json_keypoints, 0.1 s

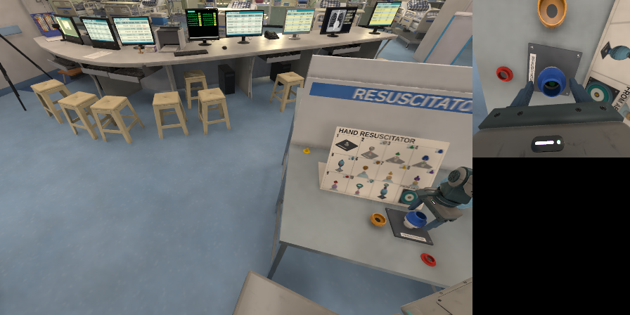R 615 -308 72, 0 0 -100, 91 41 0, 73. Base. Camera -2 184 735, 65 30 -69, 42 -91 0
{"arm": {"points": [614.8, -307.1, 192.0, 572.7, -326.3, 71.9, 657.6, -288.7, 72.1]}, "base": [0.0, 0.0, 0.000]}

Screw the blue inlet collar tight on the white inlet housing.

{"arm": {"points": [614.4, -306.6, 186.5, 572.6, -325.8, 66.3, 657.5, -288.2, 66.7]}}
